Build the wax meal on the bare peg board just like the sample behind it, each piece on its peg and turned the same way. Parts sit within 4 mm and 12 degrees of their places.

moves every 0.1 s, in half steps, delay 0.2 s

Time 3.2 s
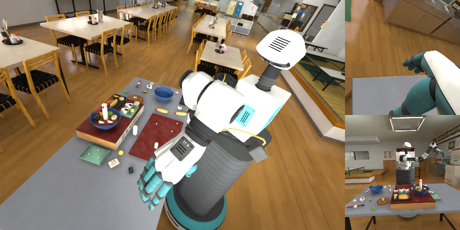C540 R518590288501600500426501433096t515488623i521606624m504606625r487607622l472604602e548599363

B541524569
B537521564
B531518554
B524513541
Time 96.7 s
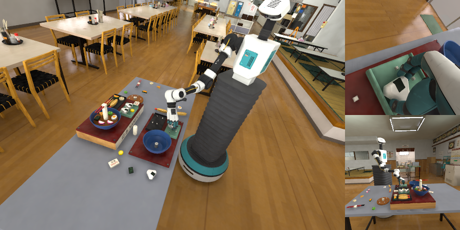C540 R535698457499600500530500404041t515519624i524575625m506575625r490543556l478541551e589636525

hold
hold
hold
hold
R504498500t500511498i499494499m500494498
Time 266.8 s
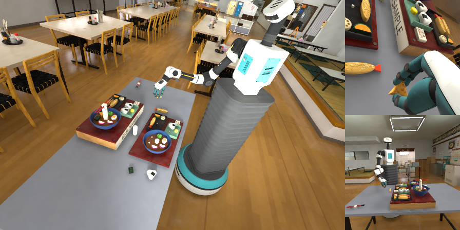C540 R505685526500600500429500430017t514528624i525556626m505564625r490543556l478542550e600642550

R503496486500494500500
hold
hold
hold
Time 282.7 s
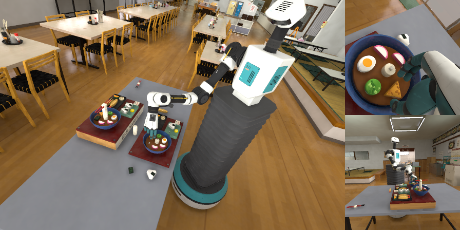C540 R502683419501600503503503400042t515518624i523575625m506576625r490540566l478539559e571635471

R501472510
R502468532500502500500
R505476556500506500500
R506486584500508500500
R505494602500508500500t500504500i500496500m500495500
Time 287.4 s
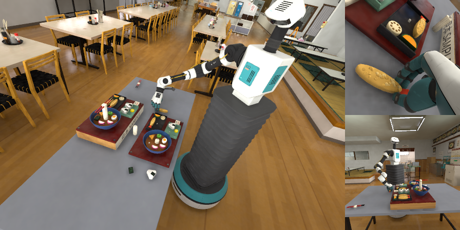C540 R505705509500600500479500402012t515531625i524559626m506558625r490540566l479539560e580626547

Rr500500497
Ri497488496m499493497r500500497l501501497
R502490498t503518493
R502480500r500500497
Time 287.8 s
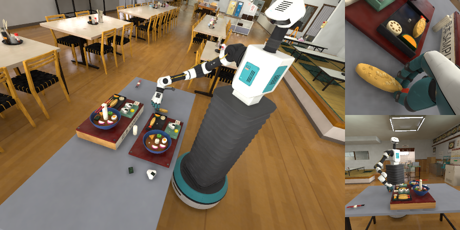C540 R505705509500600500479500402009t514534624i524558626m507558625r490540562l479539556e580626547

R506468502500492500500t503518494r500500497l500500498
R512456505500480500500
R518450509502464498500r500501497l500500498
R521448513502452496500
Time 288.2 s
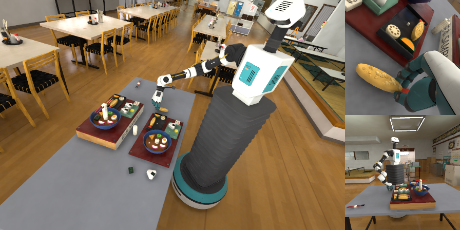C540 R506700509500600499485499401009t514534624i523558626m506558625r490540559l479540553e579622551

R523454513500448496500
R525458513500448496500r500501499l500501499
R523466511500452496500
R519472511502458496500
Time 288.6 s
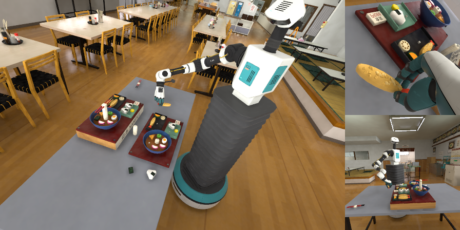C540 R510692512501600500514500401009t514534624i523558626m506558625r490541557l479540552e576618553

R516480507502466498500r499501499l500501499
R514484505502474498500
R510490503500484498500
hold
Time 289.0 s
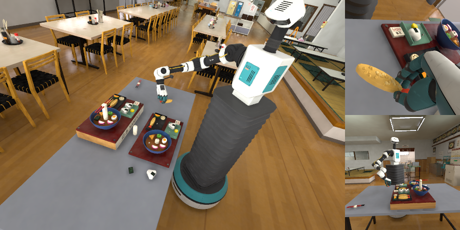C540 R514688514502600502540501408009t514534624i523558626m506558625r490542556l478541551e573616553

R502496500
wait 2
B500500501
B500500508
B500500520
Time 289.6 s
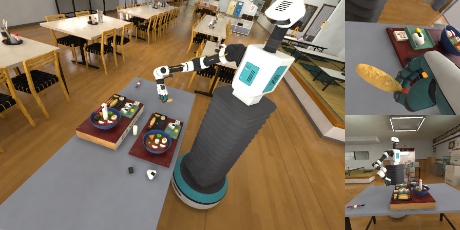C540 R515687515503600502545500411009t514534624i523558626m506558625r490542556l478542551e573616552

B501501535
B501501549
B501501561
B501501570
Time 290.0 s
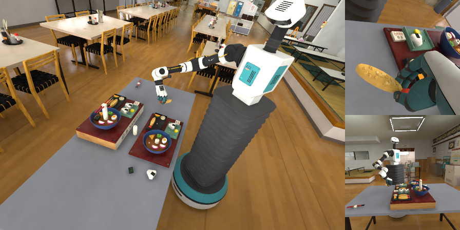C540 R512687508503600502549500413009t514534624i523558626m506558625r490542556l478542551e568616549

B501501575
B500501577
B500501576
B501501571
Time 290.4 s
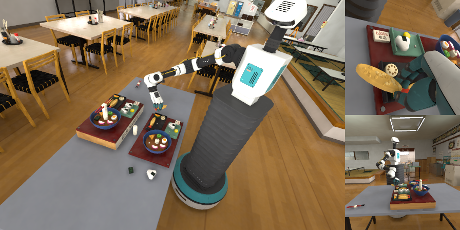C540 R504687480503600503567500426008t514534624i523558626m506558625r490542556l478542551e548616529

B501500563
B501500552
B501501539
B500501524
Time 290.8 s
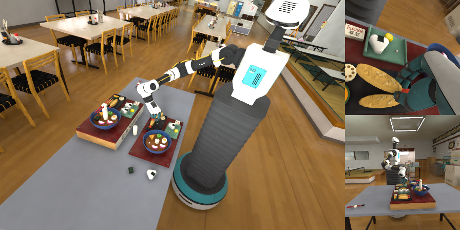C540 R503687456502600503579501439008t514534624i523558626m506558625r490542556l478542551e538616515

hold
hold
hold
hold
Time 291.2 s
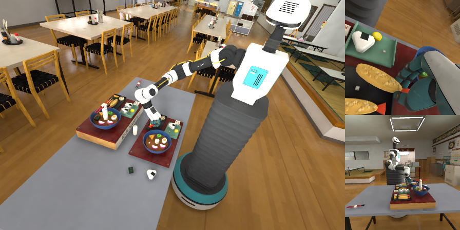C540 R503687445502600504584501445008t514534624i523558626m506558625r490542556l478542551e534616507

hold
hold
R504498502500496500500
R506500506498490500500
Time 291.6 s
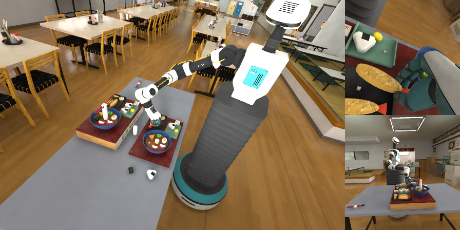C540 R503687446502600503583500445008t514534624i523558626m506558625r490542556l478542551e534616507

R507502512498482500500
R507504516498478502500
R509506518498474502500
R509510520498472500500
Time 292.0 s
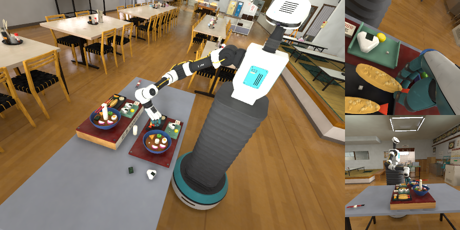C540 R504688447502600502588500452008t514534624i523558626m506558625r490542556l478542551e535617507

R509518517498476500500
R507524510498484500500
R506524504
R502518500
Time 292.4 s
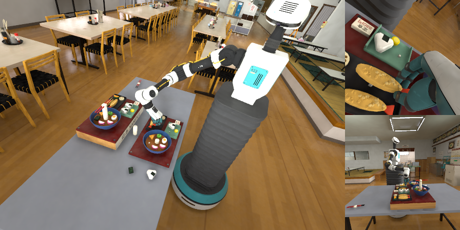C540 R505691451501600501595499468008t514534624i523558626m506558625r490542556l478542551e537620505

hold
Ri498487495m500494498r500501500
hold
hold
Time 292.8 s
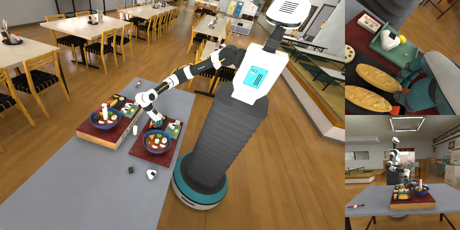C540 R505695451501600500595499469008t514534624i523558626m506558625r490542556l478542551e538622503

R502500500
R502504500500498500500
R502508498
R502510498
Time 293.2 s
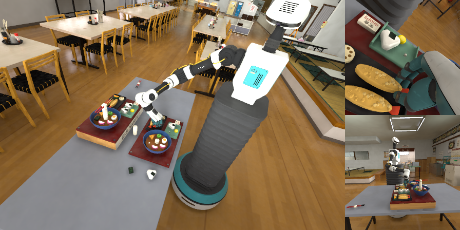C540 R505695451501600500595499469008t514534624i524558626m506558625r490543556l478542551e538622503

R502510498
R502508500
R502508500
R502510500
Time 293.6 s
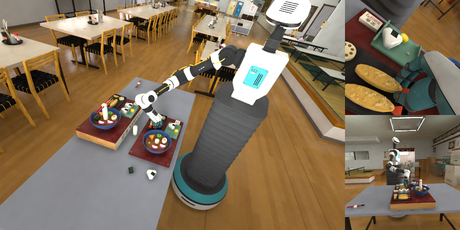C540 R505697451501600500595499470008t514534624i524558626m506558625r490543556l478542551e539624501

R502508500
hold
R502496500
hold
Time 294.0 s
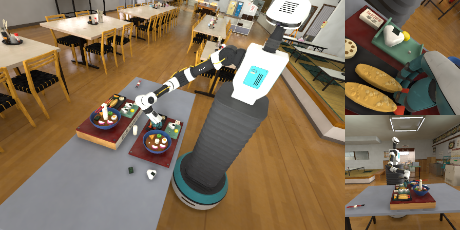C540 R505699451501600500595499470008t514534624i524558626m506558625r490543556l478542551e539625500

hold
R502498500
hold
hold
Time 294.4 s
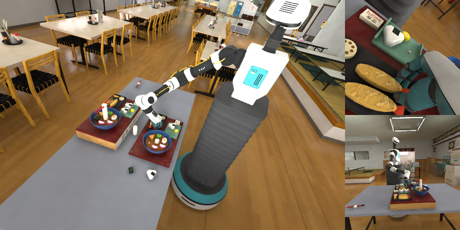C540 R506699451501600500595499470008t514534624i524558626m506558625r490543556l478542551e539625500

Rt503513496i498492497m499496498
Rt501504499i500498499m500499499
Rt500499500i500501500m500501500
Rt500497500i500503500m500503500
Rt500497500i500503500m500503500
hold
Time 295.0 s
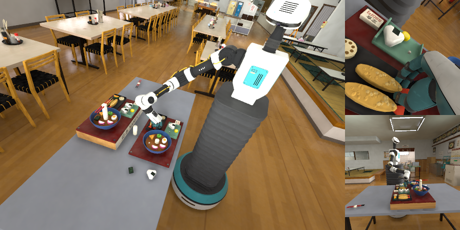C540 R505699451501600500595499470012t514532624i524560626m506559625r490543556l478542551e539625500

Ri500503500m500502500r500500501l500500501
Rt501501500i500502500r500500503l500499504
Rt501498500i500504500m500504500r500499503l501497504
Rr500498506l500499504
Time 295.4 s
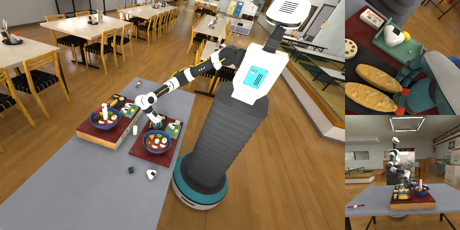C540 R505699451501600500595499470017t514530624i524563626m506562625r490543557l478541552e539625500

R502494498r500499504l500500502
R502490498r500501504l500500502
R502482500r500500502l501500502
R502470500r500500502
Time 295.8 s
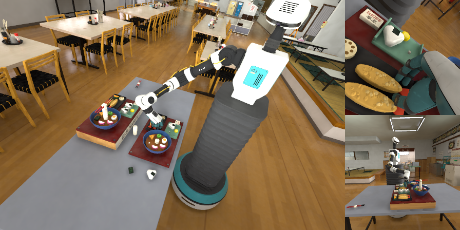C540 R506699451501600500595499470022t515528624i524566626m506565625r490541562l478540556e539625500

R502462500l501500502
R502472498r500500502l500500502
Rr500499501
Rr500499501
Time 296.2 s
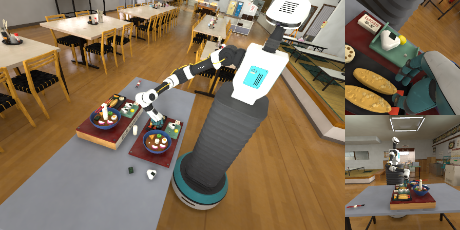C540 R506694451501600500596500470022t515528624i524566626m506565625r490541564l479540558e538622503

Rr500499501l501499501
hold
R502488500
R502476500
R500460500
R502448500
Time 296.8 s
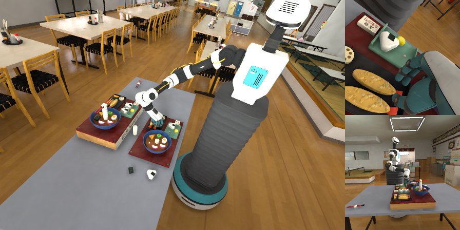C540 R506693451501600500595499470022t515528624i524566626m506565625r490540566l479539560e537621504

R500446500
R502454498
R502470498
hold
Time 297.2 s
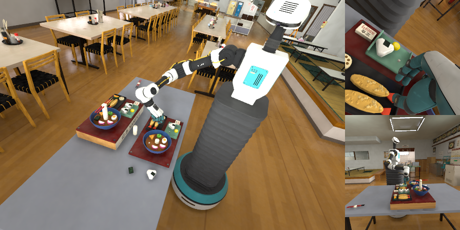C540 R505684451500600500596500470022t515528624i524566626m506565625r490540566l479539560e533614509

hold
hold
hold
Rt500494501i499507501m499496497
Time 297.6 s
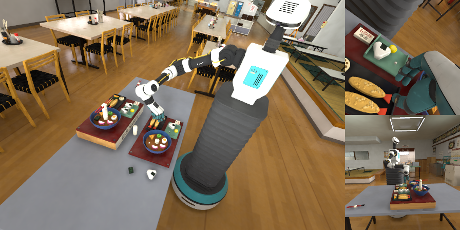C540 R505681451501600500595499470022t515528624i524566626m506565625r490540566l479539560e532611510

Rt500482502i497520502m499484484
Rt500469501i496532500m499480467
Rt501466498i494531497m500482459
Rt501475497i494521496m500495469
Rm501498485
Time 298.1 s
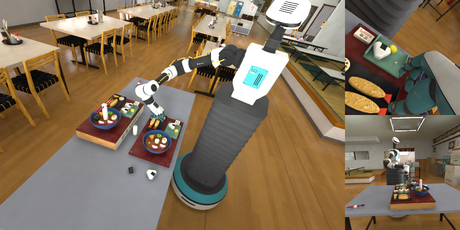C540 R505681451501600500595499470055t515500626i520596627m505544593r490540566l479539560e532611510

Rm501499494
Rm501500495
R502496498500502500500t499506501i499494501
R500496494500508500500t499517501i499488501
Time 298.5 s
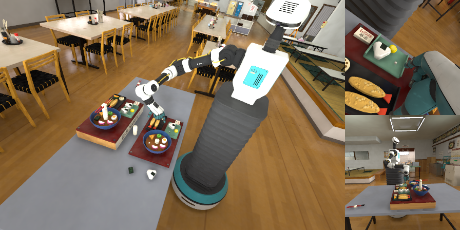C540 R505681451501600500595499470070t516488623i516604624m506543577r490540566l479539560e532611510

R499494488500514500500t499517501i499488500
R497492482500524500500t500513500i500493499
R495488474500534502500t500513500i500491499
R492486468500546502500t500514500i500487500
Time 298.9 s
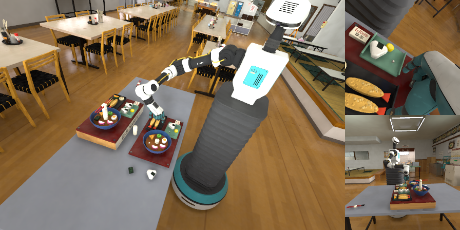C540 R505680449501600500592499462047t515505624i515591625m506544574r490540566l479539560e531610511

R490486461500554500500t500514500i500487500
R490486459498554500500t500504500i500488500
R490486461498550500500t501503500i501496500r500500499l500500499
R492486468500544502500t500501500i500496500r500500499l500501500
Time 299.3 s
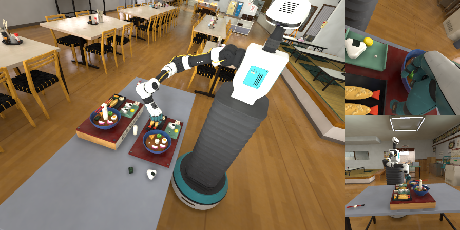C540 R503678442501600500574499433026t515519624i515577625m506544574r490540566l479539560e530605514

R493490474500536502500t500502500i500498500r500501500l500501500
R497492480498526500500t500502500i500496500r500501500
R497494484498520500500t501510498i501489498m500500498r500500498l500500498
R499494490t500504499i500496499m500499500r500499500l500499500
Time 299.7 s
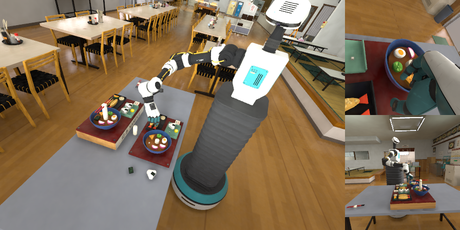C540 R501677437500600500556500417023t515520624i515573625m506544574r490541566l479540560e529602516

Rt500499500i500502500m500500501
Ri499506501
hold
hold
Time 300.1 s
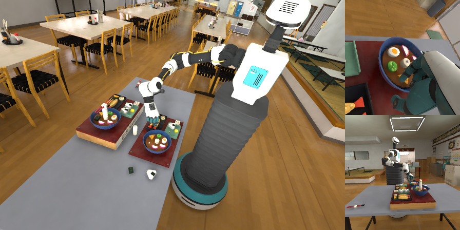C540 R500676435501600499550499414019t515523624i515571625m507544574r490540566l479539560e529601516

B503501500
B511503499
R502498498 B523505498
B533508497
B541510497
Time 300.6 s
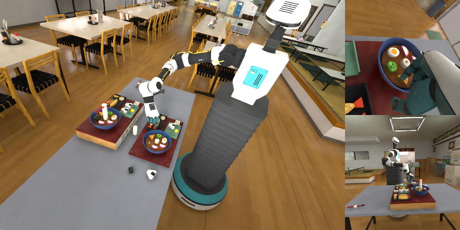C540 R500676434500600499550499414021t515521624i515572625m507544575r490540566l479539560e528601512

B545511497
B545511496
B542510496
B536509497
